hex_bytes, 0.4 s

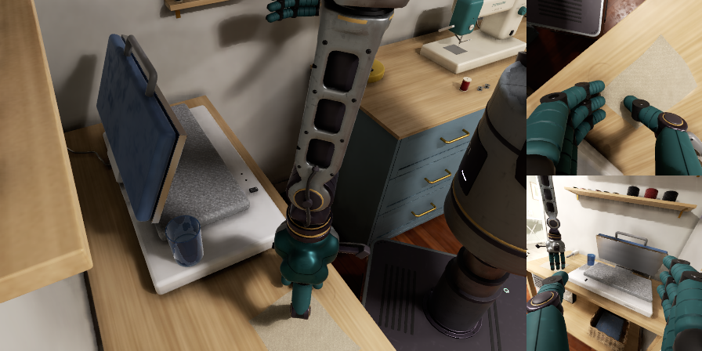R 117 472 1151, -69 7 -72, -72 -20 66, 202, tips 0 -119 232, 37 116 235, 0 116 235, -37 116 235. L 82 803 456, 1 100 -1, -14 -1 -99, 40, tips 0 36 232, 37 -32 235, 0 -32 235, -37 -32 235. Camera 1625, 0 69 72, 100 1 0

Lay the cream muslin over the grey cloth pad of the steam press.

8017FE7FB80080080000080080080080080080080080080080080080080F7FD882800800800CD8800800800800800800800800800800800800
